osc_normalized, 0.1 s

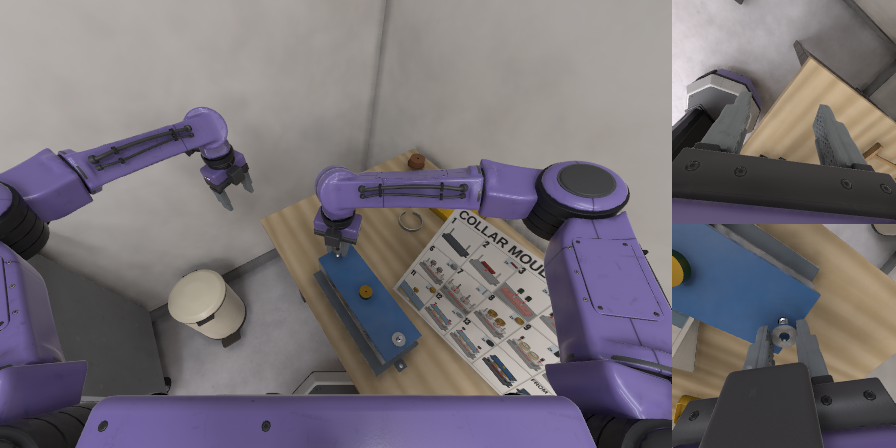R 443 -4 956, 0 0 -100, 29 96 0, 27. L 587 264 982, 0 0 -100, 83 -55 0, 66. Base. Head 0 55. Camera 123 0 1513, 57 0 -82, 0 -100 0

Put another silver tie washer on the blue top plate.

[0.000, 0.002, -0.013, 0.000, 0.000, 0.000, 1.00, 0.000, 0.000, 0.000, 0.000, 0.000, 0.000, -0.40, 0.000, 0.000, 0.000, 0.000, 0.000]
